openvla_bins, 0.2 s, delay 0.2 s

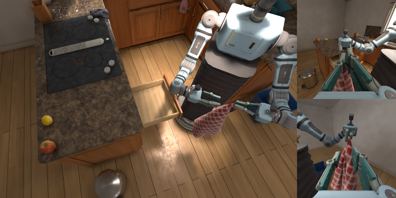R 366 11 879, 95 32 -8, -32 86 -39, 35. L 457 31 825, -90 -32 30, 40 -86 30, 3. Camera 1970, 0 -44 -90

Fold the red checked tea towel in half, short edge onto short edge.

116 122 130 127 128 133 74 130 128 126 123 123 131 0
